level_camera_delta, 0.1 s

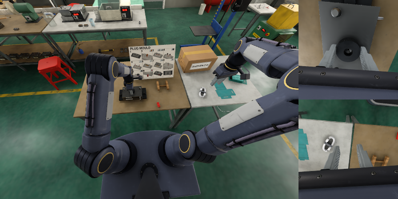R 399 467 385, 0 100 0, -97 0 -26, 36. L -152 702 497, -1 100 0, 8 0 -100, 50. Base. Camera 786, 0 87 50, 100 0 0

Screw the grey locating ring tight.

R500500500500500500500 L499501500500545500491
